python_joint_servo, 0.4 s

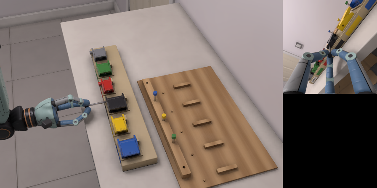R joints -81 65 113 -102 98 -3, 261 416 43, 100 5 1, 1 0 -100, 8, tips 0 -12 146, 11 6 146, -10 5 146. Torso joints 280. Base. Camera 280 -265 794, 16 67 -73, 97 -23 0
arm.servo_j([-1.412, 1.130, 1.965, -1.786, 1.703, -0.055])
arm.gripper.move(0.008)
arm.move_thumb(0.000, -0.012, 0.146)
arm.move_index(0.011, 0.006, 0.146)
arm.move_middle(-0.010, 0.005, 0.146)
torso.move(0.280)
base.move(0.000, 0.000, 0.000)

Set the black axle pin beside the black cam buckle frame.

arm.servo_j([-1.395, 1.129, 1.961, -1.804, 1.701, -0.061])
arm.gripper.move(0.000)
arm.move_thumb(0.000, -0.004, 0.143)
arm.move_index(0.000, -0.001, 0.139)
arm.move_middle(0.000, 0.000, 0.141)
